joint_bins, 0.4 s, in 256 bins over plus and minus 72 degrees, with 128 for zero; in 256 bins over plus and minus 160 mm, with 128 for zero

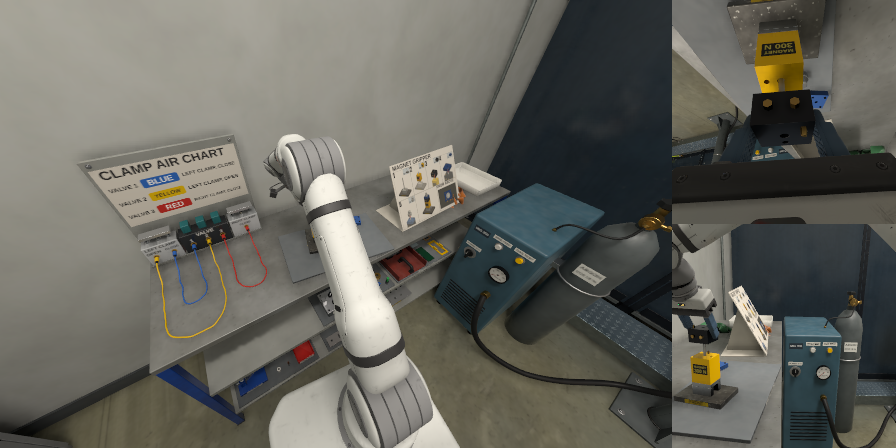R joints -2 42 77 -32 71 115, 678 -84 194, -8 -50 -86, 99 -15 0, 56. Torso joints 548. Camera 1 118 727, 69 -29 -66, -39 -92 0

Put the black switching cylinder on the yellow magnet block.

128 132 131 126 122 132 106 128
